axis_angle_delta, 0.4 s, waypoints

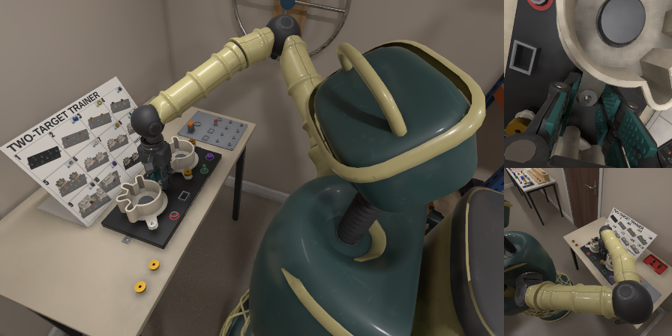R 611 -62 66, 0 0 -100, 95 30 0, 30. Base. Camera 101 324 737, 31 -64 -70, -85 -51 9

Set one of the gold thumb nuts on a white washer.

position: -0.2 0.2 4.0; rotation: 0.09 -0.06 0.99 0.5
base: 0.0 0.0 0.0
